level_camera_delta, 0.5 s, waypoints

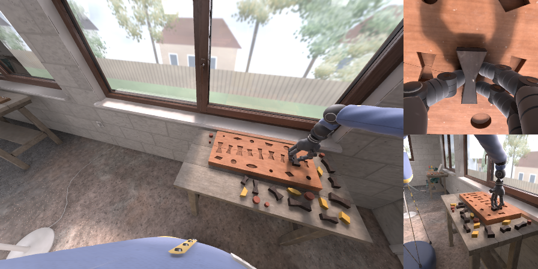R 601 724 502, -3 100 2, -96 -3 26, 14, tips 0 -18 176, 15 20 178, -15 17 178. Base. Camera 790, 0 71 71, 100 1 0

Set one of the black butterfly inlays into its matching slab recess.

R500501500500500500509t500495501i500505500m500505500 B500500500
